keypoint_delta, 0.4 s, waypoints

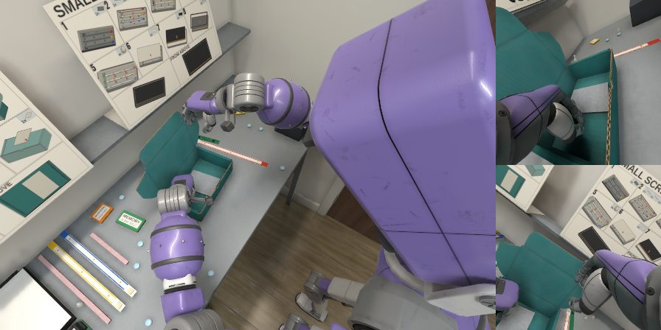R -137 536 495, -23 97 11, -86 -26 44, 31, tips 15 24 124, 21 70 125, 4 71 125, -12 73 122. L -182 755 379, -1 100 2, 19 2 -98, 0, tips 15 -42 121, 21 -53 123, 4 -57 124, -12 -61 122. Base. Camera 1620, 0 83 56, 100 0 0

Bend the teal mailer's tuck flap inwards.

R447479493479498510473483509t500497501i500502501m500502500 L501517499504500486500501505t500507502i501493503m500498501r500500500
